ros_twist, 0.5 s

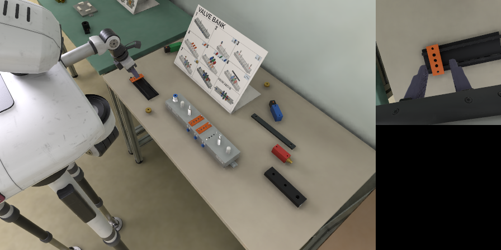R 551 372 62, 31 0 -95, 0 -100 0, 40. Base. Camera 180 -537 937, 36 48 -80, 80 -60 0

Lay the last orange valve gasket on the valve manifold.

twist: {linear: {x: 0.026, y: 0.015, z: -0.060}, angular: {x: -0.01, y: -0.01, z: 0.02}}
gripper: {position: 0.040}
cmd_vel: {linear: {x: 0.000, y: 0.000}, angular: {z: 0.000}}
